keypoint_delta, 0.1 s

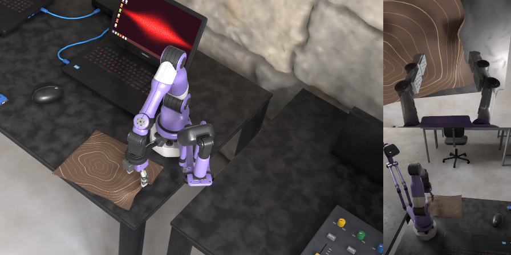R 5 1438 1108, 5 99 10, 70 4 -71, 55. Camera 2234, 9 73 68, 99 -12 0

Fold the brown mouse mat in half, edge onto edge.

R492479513497501493500499497
